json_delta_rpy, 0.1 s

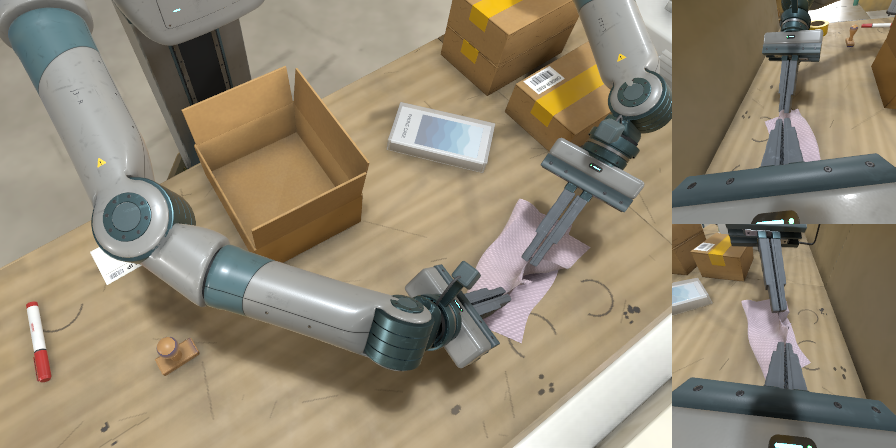R 791 101 64, 6 78 -62, 100 -8 -1, 2. L 776 173 103, 22 -76 -62, -96 -27 -2, 2. Camera 885 -258 809, -40 27 -88, 57 82 -1

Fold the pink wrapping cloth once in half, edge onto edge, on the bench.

{"right": {"grip": 0.00}, "left": {"position": {"x": 2.1, "y": -2.5, "z": 4.3}, "rotation": {"roll": 0.9, "pitch": -3.1, "yaw": -2.5}}}
